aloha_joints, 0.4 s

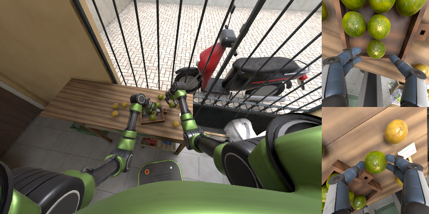R joints -2 19 86 22 -84 134, 601 -180 70, -11 -13 -98, -64 -75 17, 46, tips 0 -32 145, 12 31 147, -12 31 146. L joints -19 13 95 37 -93 115, 515 2 84, 0 0 -100, -1 -100 0, 65, tips 0 41 145, 12 -41 147, -12 -41 146. Torso joints 633. Base. Camera 103 -11 845, 53 -8 -85, -15 -99 0
[-0.330, 0.223, 1.665, 0.652, -1.616, 2.015, 0.51, 0.000, 0.041, 0.145, 0.012, -0.041, 0.147, -0.012, -0.041, 0.146, -0.035, 0.331, 1.497, 0.379, -1.461, 2.346, 0.37, 0.000, -0.032, 0.145, 0.012, 0.031, 0.147, -0.012, 0.031, 0.146, 0.633, 0.000, 0.000, 0.000]

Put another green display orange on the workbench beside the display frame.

[-0.337, 0.219, 1.664, 0.653, -1.608, 2.018, 0.52, 0.000, 0.041, 0.145, 0.012, -0.041, 0.147, -0.012, -0.041, 0.146, -0.034, 0.331, 1.491, 0.379, -1.455, 2.343, 0.25, 0.000, -0.024, 0.144, 0.012, 0.024, 0.146, -0.012, 0.026, 0.145, 0.633, 0.000, 0.000, 0.000]
